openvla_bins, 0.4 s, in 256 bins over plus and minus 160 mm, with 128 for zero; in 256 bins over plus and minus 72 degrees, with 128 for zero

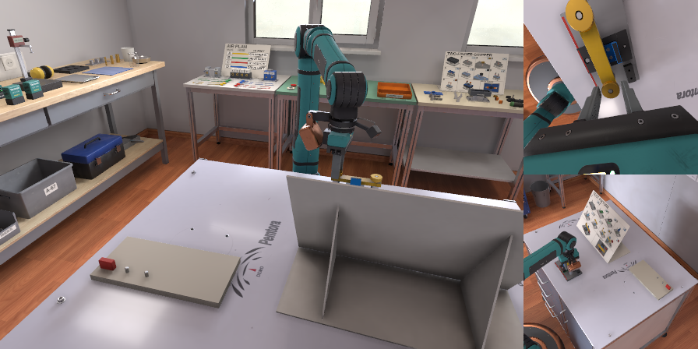R 207 -11 945, 0 88 47, -40 43 -81, 37. Base. Camera 520, 0 -88 -47

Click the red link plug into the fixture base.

88 114 95 128 114 120 101 128 128 128
